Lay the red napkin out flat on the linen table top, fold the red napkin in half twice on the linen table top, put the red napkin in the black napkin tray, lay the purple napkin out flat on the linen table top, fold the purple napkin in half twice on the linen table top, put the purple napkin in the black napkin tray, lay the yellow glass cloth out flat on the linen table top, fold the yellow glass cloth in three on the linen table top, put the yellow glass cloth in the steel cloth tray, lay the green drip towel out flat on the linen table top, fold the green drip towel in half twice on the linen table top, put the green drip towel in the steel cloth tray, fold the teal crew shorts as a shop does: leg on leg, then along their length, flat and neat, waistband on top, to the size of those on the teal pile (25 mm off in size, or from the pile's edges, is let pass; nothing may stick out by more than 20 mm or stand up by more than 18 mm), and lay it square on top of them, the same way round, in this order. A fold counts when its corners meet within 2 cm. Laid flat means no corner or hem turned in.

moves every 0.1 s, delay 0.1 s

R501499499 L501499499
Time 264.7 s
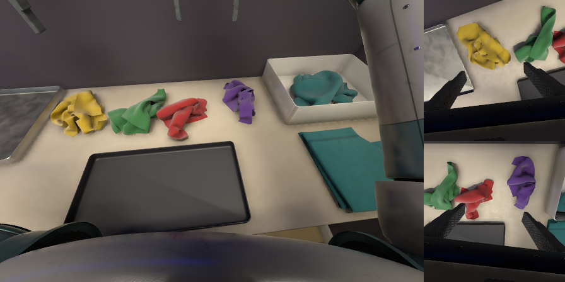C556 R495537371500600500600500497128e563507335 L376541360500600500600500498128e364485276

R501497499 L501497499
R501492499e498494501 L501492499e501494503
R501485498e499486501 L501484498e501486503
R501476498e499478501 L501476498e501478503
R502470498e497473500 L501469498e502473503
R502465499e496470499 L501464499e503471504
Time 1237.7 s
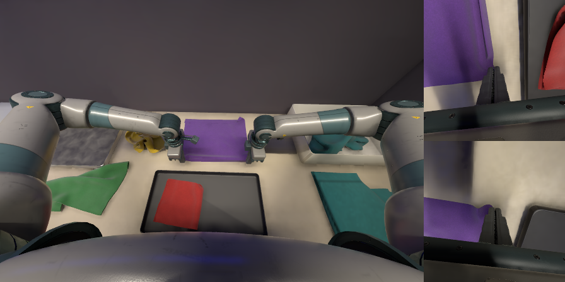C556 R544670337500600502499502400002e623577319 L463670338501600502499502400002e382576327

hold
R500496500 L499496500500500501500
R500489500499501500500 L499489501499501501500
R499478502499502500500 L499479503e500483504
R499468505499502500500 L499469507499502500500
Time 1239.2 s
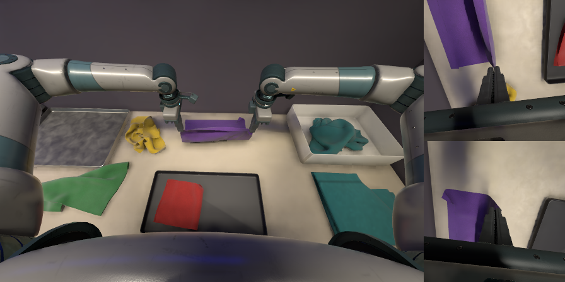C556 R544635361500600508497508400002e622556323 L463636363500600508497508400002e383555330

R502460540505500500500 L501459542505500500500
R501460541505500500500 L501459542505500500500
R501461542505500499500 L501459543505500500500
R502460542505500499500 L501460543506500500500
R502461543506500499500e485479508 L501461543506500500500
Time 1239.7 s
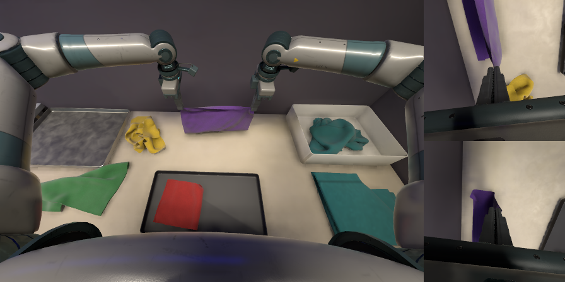C556 R545619379500599514497514401002e619548326 L464619381501599514497514401002e387546332

R502461543507500500500 L502462543506500500500e517481507
R502462544507500500500 L502463544507500500500
R502463545508500500500 L502463545508500500500
R502464541508500499500 L502464541508500500500
R502466534508501499500 L501466534508500500500
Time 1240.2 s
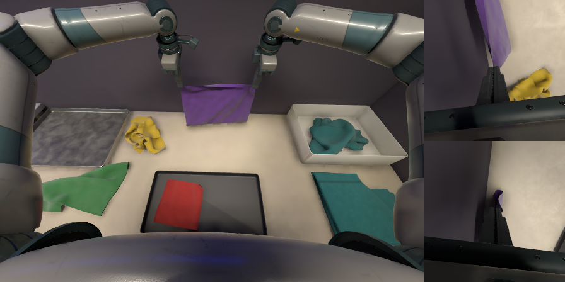C556 R545604397500597523497523403002e613539328 L464604399501597523497523403002e393538335

R501471523 L500471523
R501478513504500500500 L500478512505500500500
R500487505503500500500
L500493501
hold
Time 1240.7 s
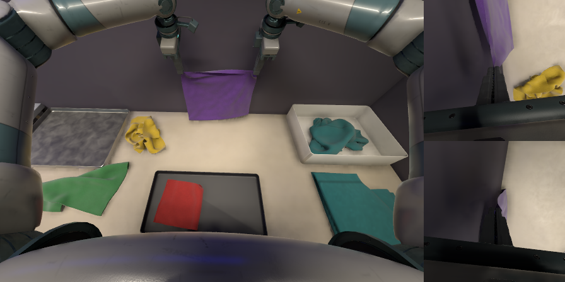C556 R546594405501596529497529404002e609535330 L465595407501596529497529404002e396534336

hold
hold
hold
hold
hold
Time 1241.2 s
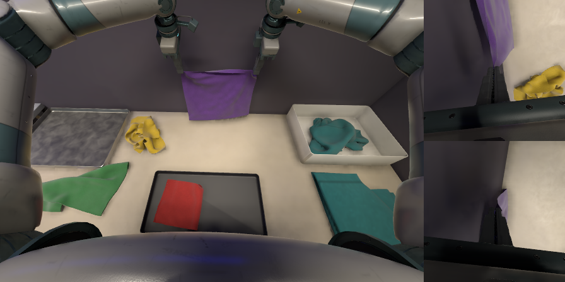C556 R546594405501596530497530405002e609535329 L465595407501596529497529404002e396534335

hold
R500504498 L499505498
R499511497499500500500 L499511496499500500500
R499521493498500500500 L499521493
R498528488 L498528488498500500500
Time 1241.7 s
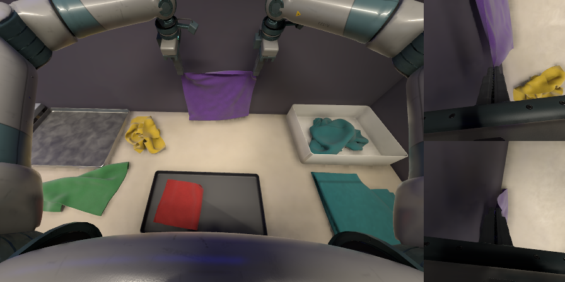C556 R545596405501596529497529404002e610535330 L464597407501596529497529404002e395535336

R498534477498500500500 L498534478498500501500e493515499
R498536467 L498536468
R499537460498500500500 L499537461498500500500
R499537457 L499537458
R498538458 L499538458
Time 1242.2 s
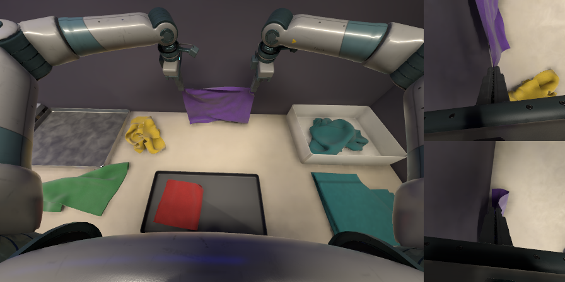C556 R545611395501596527497527404002e614542328 L464611396501596527497527404002e391541334

R498538459 L499538459
R498539459 L499538459e490519495
R498538458e511520493 L499538458e495512497
R498538457500500500500 L498537458500500500500e490519495
R498536458502500500500 L499536458501500500500
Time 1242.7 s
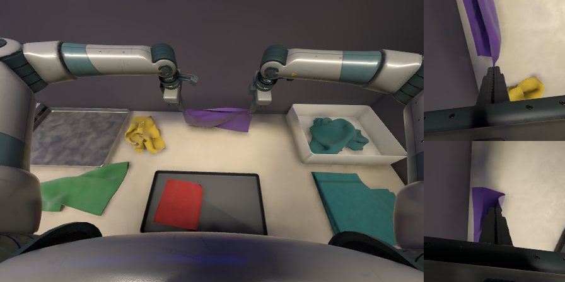C556 R544627378501596526497526404002e620550325 L464627380501596526497526404002e385548332

R498538458503500500500 L498538457503500500500
R498537459505500500500 L498537458505500500500
R499537459505500500500e507526492 L499536458506500500500
R498536459506500500500 L500535459506500500500
R498534460506500500500 L499534461506500499500
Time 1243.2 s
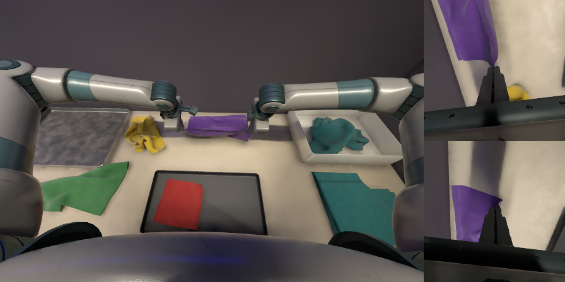C556 R544642361501595532497532405002e624560322 L463642363500595532497532405002e381558329

R499533462507500500500 L499534463507500499500
R499529467507500500500 L498530467507500500500
R499526471507500500500 L499527471507500500500
R499523473507500500500 L499523474507500500500
R499522475507500500500e497526495 L499522475507500500500
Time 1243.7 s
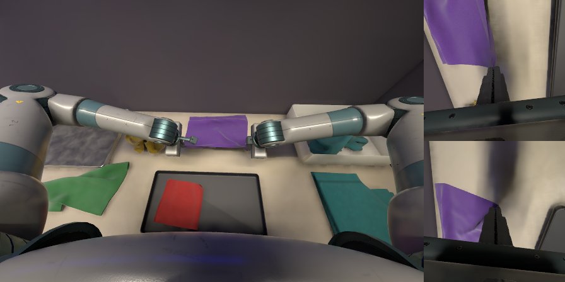C556 R543656348501591541497541409002e625573318 L463656350501591541497541409002e380571327

R499521476507500500500 L499521475507500500500
R498520478506500499500 L499520476506500500500
R499516481505500499500 L499516480505500499500
R499512486504500500500 L500512485504500499500
R499507491503500500500 L500507491503500500500e502508498
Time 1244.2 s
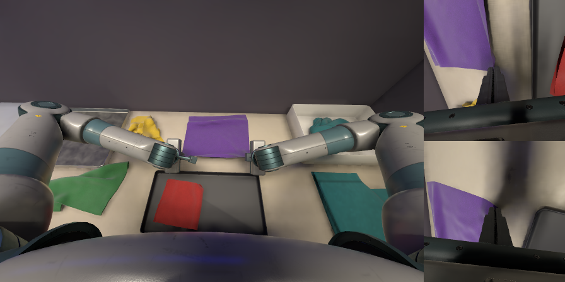C556 R543664339502587549497549413002e623584316 L462664341501587549497549413002e381583324

hold
hold
hold
L500499499
hold
R501497497497500500500 L500497496497500500500
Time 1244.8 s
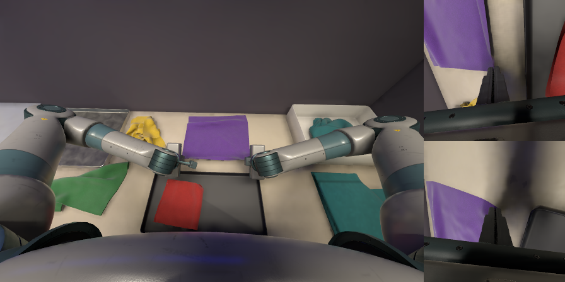C556 R543666337502586550497550414002e623587315 L462666339501587550497550414002e382586323

R501494494491500500500 L499494492491500500500
R500493489486500501500 L499493486486500500500
R499495484483500501500 L499496482483500501500
R499498483485500501500 L499499482485500501500
L499500488
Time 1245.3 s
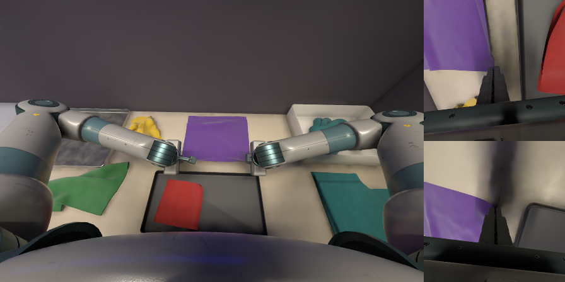C556 R543664334501593537497537407002e624583316 L462664335501593537497537407002e381582324

hold
hold
R500499498
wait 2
R501500500503500500500 L499500500503500500500
R501501500506500499500 L499500501506500500500
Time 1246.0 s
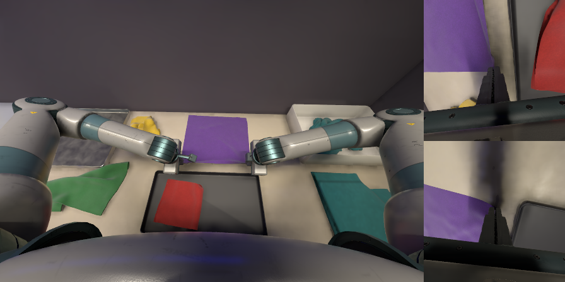C556 R543664332501595531497531405002e624581316 L462664333500595531497531405002e381580324

R502501501511500499500 L499501502511500499500
R502501501515500499500e498515496 L499500502515500499500
R503501501517500499500 L498500503517500499500
R499501500517500500500e491513502 L498500503517500500500e505520496
R485502495513499502500e468489529 L498500503514500500500
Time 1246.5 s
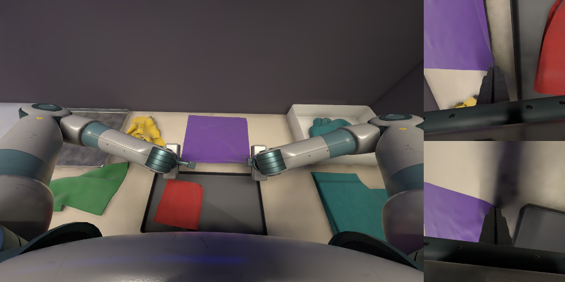C556 R543665333501589545497545411002e624586315 L462665334501589545497545411002e381585323

R480502493e440455557 L499500502510500500500
R492500497505500500500e418423570 L499500501507500500500
R513497505504502496500e419414560 L499500500505500499500
R520495507e444433537
R517495505501502496500 L500499499502500500500
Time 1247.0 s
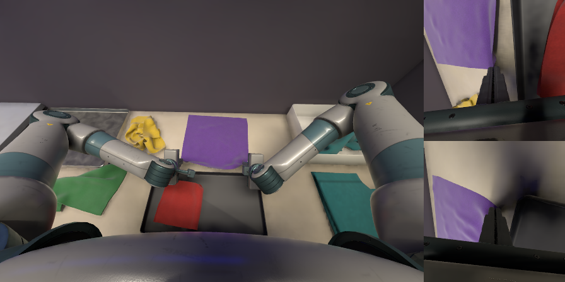C556 R540665332499582557497557418002e602569333 L461665335502582557497557418002e382590321

L501499499
hold
hold
hold
hold
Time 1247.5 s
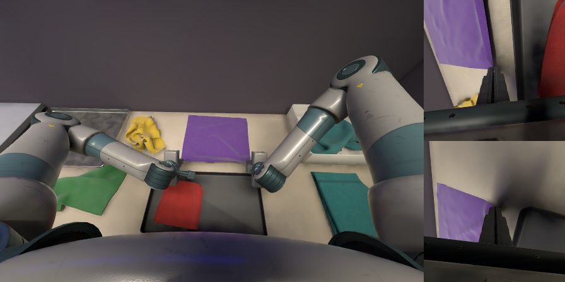C556 R544665333502581558497558419002e594560337 L461665335502581559497559419002e382591321

L499499499
hold
hold
R501501498498500500500 L499500499498499501500
R501502498495500501500e514496495 L499501499495499501500
R501504498491500501500e523493492 L500502500490500501500
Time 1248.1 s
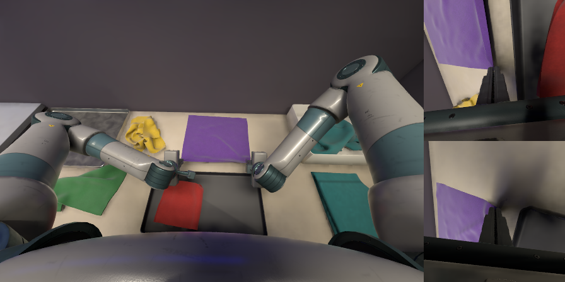C556 R544665333502582557498557418002e595560337 L461665335502581558497558419002e382591321

R501505499486500501500e530488489 L500503500485500501500
R501505499482500501500e530483488 L501504500482500501500
R501505499480500501500e529484487 L500505499480499501500
R501504499480500501500e525486488 L500505499479499501500
R500504500480500501500e522490489 L500504499479500500500
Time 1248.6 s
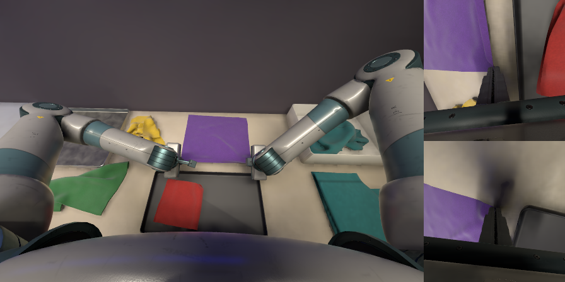C556 R544667333502592539497539408002e604555334 L462667335501592539497539408002e381584323

R500505500479500501500e518492491 L500504499479500500500
R500506500479500501500e515497492 L499504500480500500500
R500506500481500501500e511501494 L500504501482499501500
R500506500485500501500 L500503501485499501500
R500506499489500501500 L500502500490499501500
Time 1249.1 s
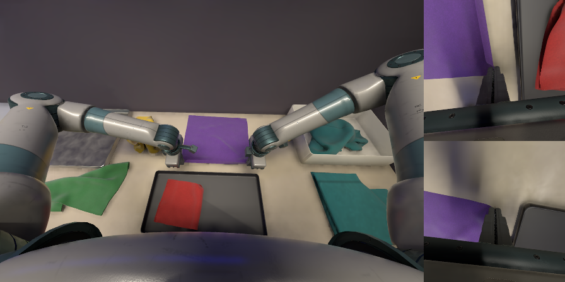C556 R544669334501599512497512401002e612553330 L462670336500599513497513401002e381577326

L500500500494500500500
hold
hold
L499499499
hold
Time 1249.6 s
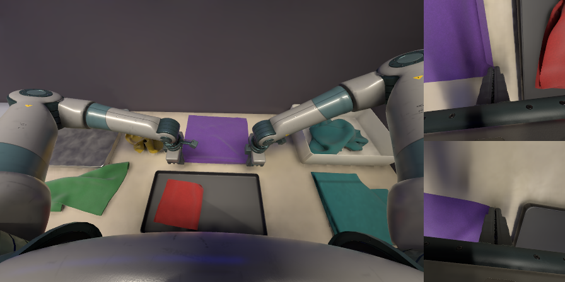C556 R544670334500600505497505400002e612552330 L462670336500600506497506400002e382575327

R501500498500500500515e503505498 L499499498500500501514
R500500498500500500507e505509497 L499499498500500501508
R500500497500500500512 L499500497500500500510
R499499496e507513495 L501499496500500500500
R500499495500500500506 L501499496500500500506
R499499495e509514494 L501499495
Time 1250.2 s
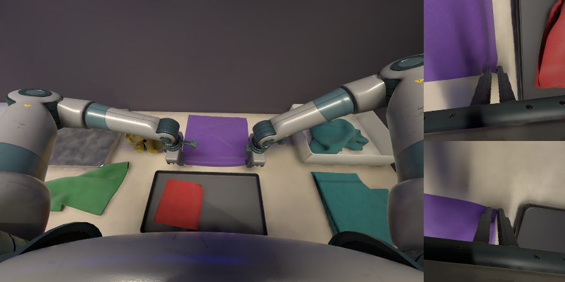C556 R544670333500600505497505400014e614555329 L461670335500600505497505400014e381575326

R500500495500500500505 L500500495500500500505
R500500496 L500500494
R500500495501500500506 L500500495500500500506
R499500495 L500500495
R499499495 L500499495
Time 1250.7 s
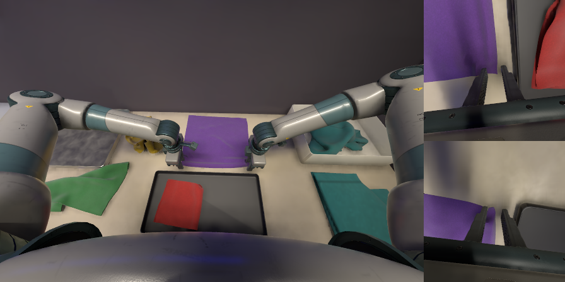C556 R544670331500600505497505400032e616559327 L462671333500600505497505400031e381576326

R500499496 L500499495
R501499497
hold
hold
hold
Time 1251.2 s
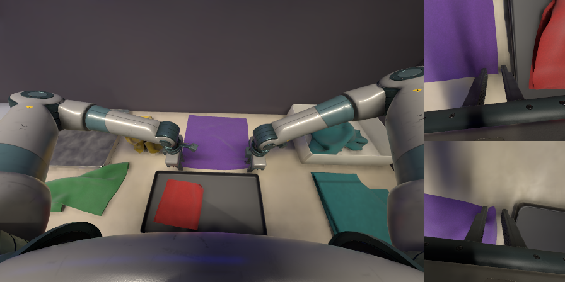C556 R544670330500600506497506400032e616560327 L462671332500600505497505400031e381576326

R500497499 L500497499
R500494500500500500505 L500494500500500500505
R500488500499500500500 L500488501
R500482501498500500504 L500483501499500500500
R500476500497500500500 L500477501497500500500
R500473500496500500500 L500473501496500500504
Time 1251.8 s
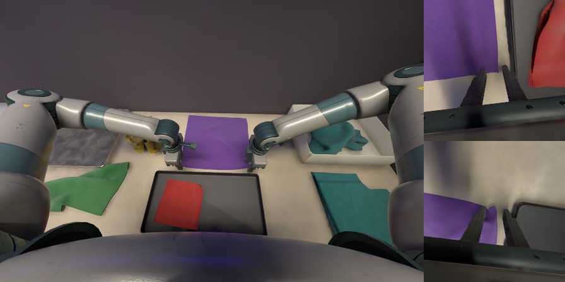C556 R544667330500600505497505400039e617558327 L462668332500600505497505400036e381574326

R500474500 L500474501
R500479500497500500500 L500478499497500500500
L500486499
R500493499499500500504
hold
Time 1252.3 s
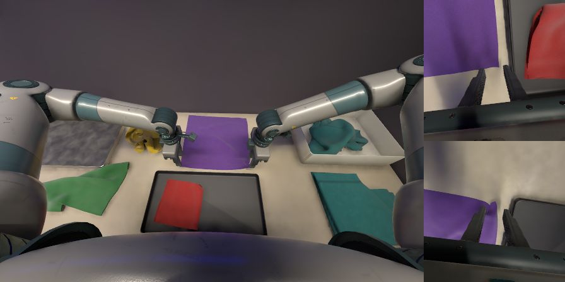C556 R544658331500600501497501400039e618551326 L462659333500600501497501400040e380568327

hold
hold
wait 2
R499503502500499500495
R499508505500498500488
R499515508500497500500
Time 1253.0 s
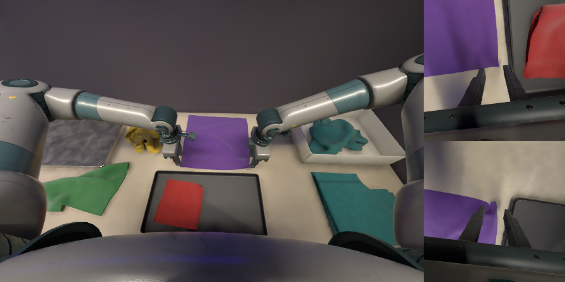C556 R544658331500600500497500400040e618550326 L462658333500600500497500400040e380568327

R499520510500495500495
R499523509500495500500e492513505
R499522506500495500500 Le502497502
R500519503
R500516501501498500500
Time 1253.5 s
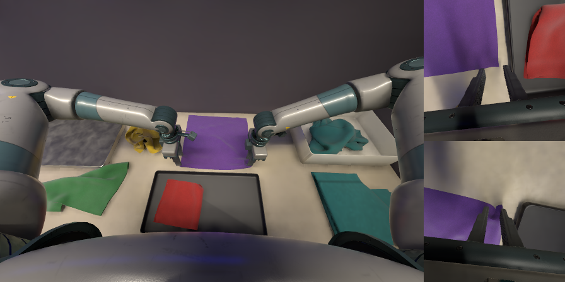C556 R543665335500600500503500400026e615555328 L462658333500600500497500400040e380568327

R501512499
R500509499
hold
hold
hold
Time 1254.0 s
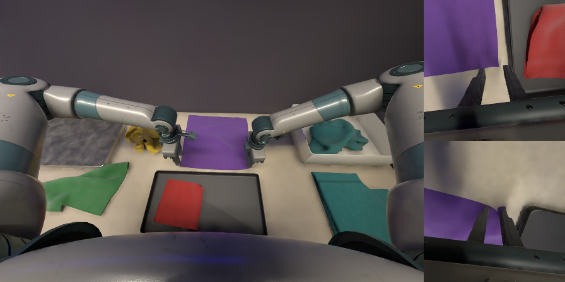C556 R543670335500600501505501400026e615558328 L462658333500600500497500400040e380567328

R500502499500500501505
R500502498500500501510
R500502496
R501502495500500500505
R501502494
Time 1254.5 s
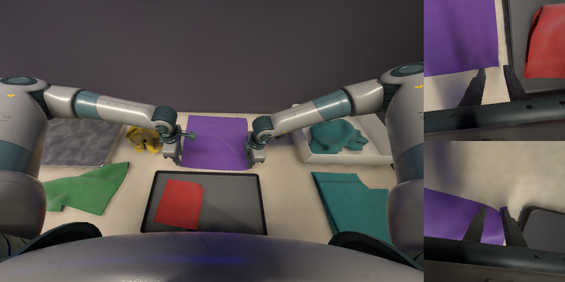C556 R543670335500600501505501400040e615558328 L462658333500600500497500400040e380567328

R500502494500500500506
R500502494
R501502494
R501502494
hold
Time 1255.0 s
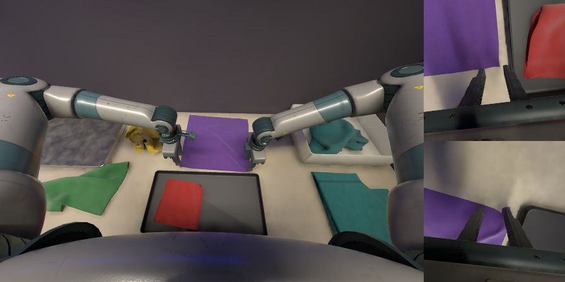C556 R543670334499600500505500400046e615558328 L462658333500600500497500400040e380567328

R500502496
hold
hold
hold
R500494498500501500497
R500485497500502500492
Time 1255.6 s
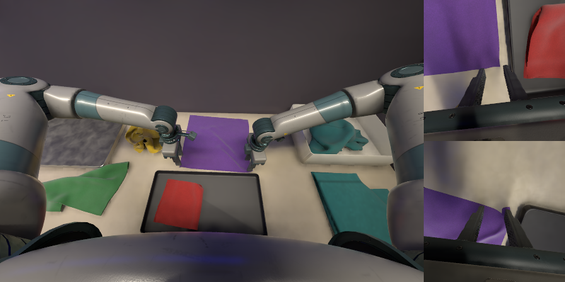C556 R543670333500600500505500400046e616558327 L462658333500600500497500400040e380567328

R497474493500505500497e502483500
R495468489500507500500
R495475489500507499500
R497486493
hold
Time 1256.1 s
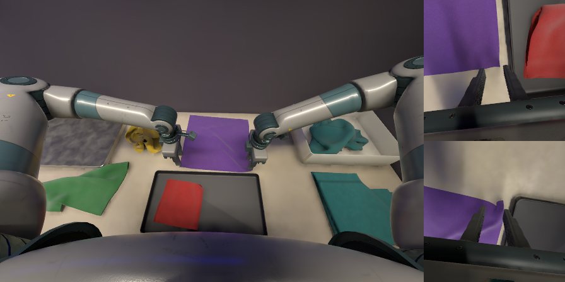C556 R542661330500600500498500400040e616553327 L462658333500600500497500400040e380567328

hold
R500499499
hold
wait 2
R501503500500497500503
R502507501500494500496
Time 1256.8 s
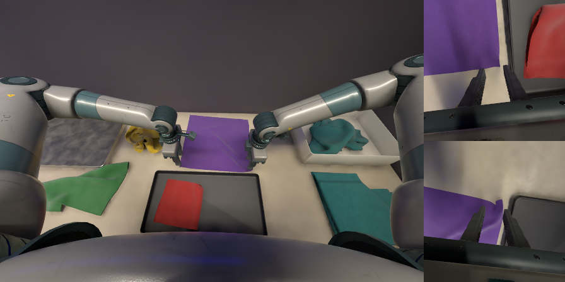C556 R542660330500600500497500400040e616552327 L462658333500600500497500400040e380567327

R504513501500489500500
R504516502500486500500
R504516501500487500500
R502515501501491500500
R501514499
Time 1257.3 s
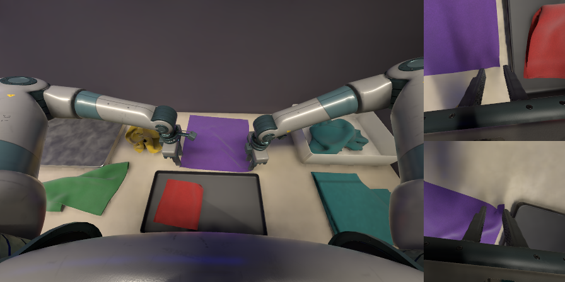C556 R543666331500600500511500401036e616555328 L462658333500600500497500400040e380567327

R500513498
R500511498500499500500
R500508498e497504502
hold
hold
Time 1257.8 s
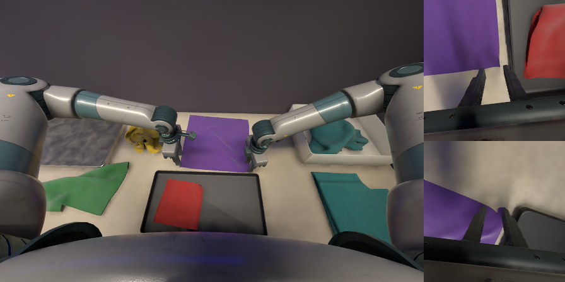C556 R543670331500600500515500401036e615558328 L462658333500600500497500400040e380567328

hold
R501504498
hold
hold
R500504499500500501505
R500504499500500501511
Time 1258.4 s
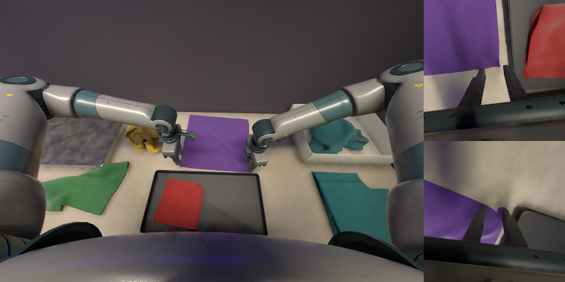C556 R543670331500600500515500401039e615557328 L462657333500600500497500400040e380566328

R500504501
R501504502500500500506
R500503503
R500503503500500500507
R500503504
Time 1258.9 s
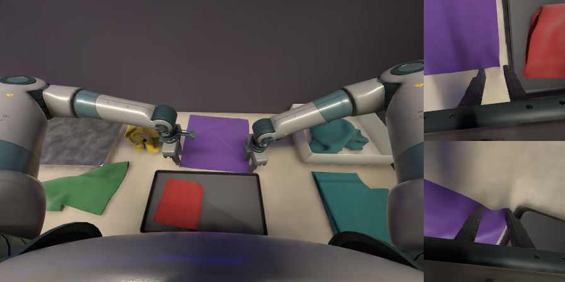C556 R543670332500600500516500401058e615557328 L462657333500600500497500400040e380566328

R501503504500501500506
R500503504
R500503503
R500503503
hold
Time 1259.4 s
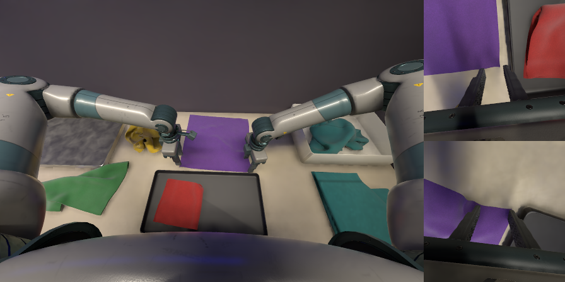C556 R543670333500600500515500401063e614557329 L462657333500600500497500400040e380566328

hold
hold
R501503500
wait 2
R501501500
R501498500500500500497
R501493499500502500500
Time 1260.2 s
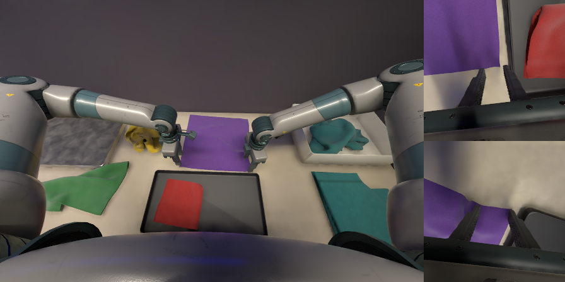C556 R543670334500600500515500401063e614557329 L462657333500600500497500400040e380566328

R501487498500504500496
R499480496501509500500
R498476495501513500500
R497477495500513500500e502488499
R498481496500511500500
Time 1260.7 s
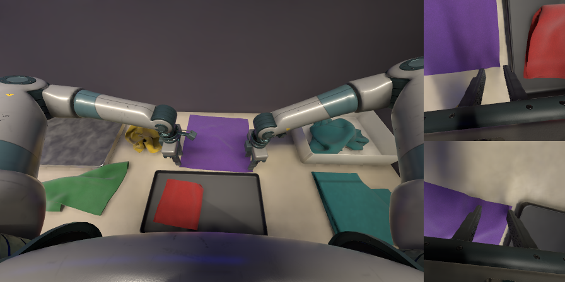C556 R542663333500600501505501400057e616554328 L462657333500600500497500400040e380566328

R498488497
R499494497500503500503
R500498498
R500499499500500500496
hold
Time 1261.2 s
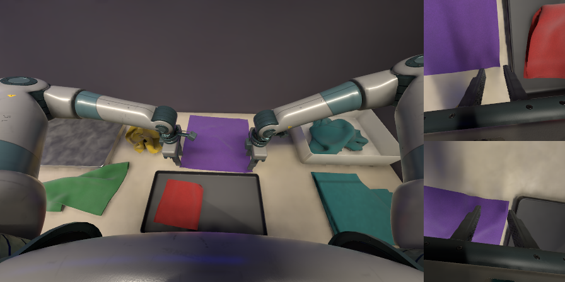C556 R542661332500600500497500400060e616552327 L462658333500600500497500400040e380567327

hold
hold
hold
R500505499500500500480
R501511499500500500460
R501518499500500500477
